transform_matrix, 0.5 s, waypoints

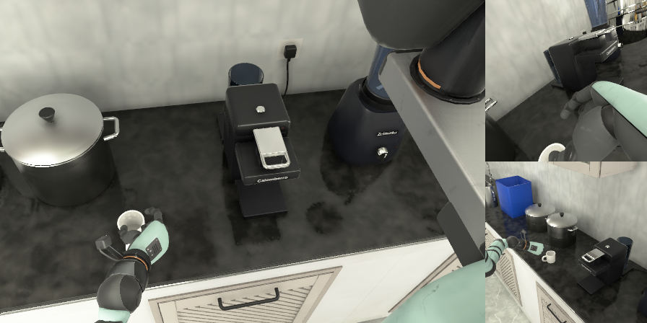R 518 272 169, 73 34 -59, 42 -91 0, 31, tips 15 14 124, 23 78 125, 5 44 74, -11 40 66, -27 38 59. Camera 27 184 1026, 58 -17 -80, -20 -98 7
matrix: 0.532 0.423 0.733 0.518 0.245 -0.906 0.345 0.272 0.810 -0.004 -0.586 0.169; gripper: 0.031; thumb: 0.015 0.014 0.124; index: 0.023 0.078 0.125; middle: 0.005 0.044 0.074; ring: -0.011 0.040 0.066; little: -0.027 0.038 0.059

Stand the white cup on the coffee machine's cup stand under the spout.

matrix: 0.533 0.425 0.731 0.518 0.247 -0.905 0.346 0.272 0.809 -0.003 -0.588 0.099; gripper: 0.032; ring: -0.011 0.040 0.065; little: -0.027 0.037 0.059
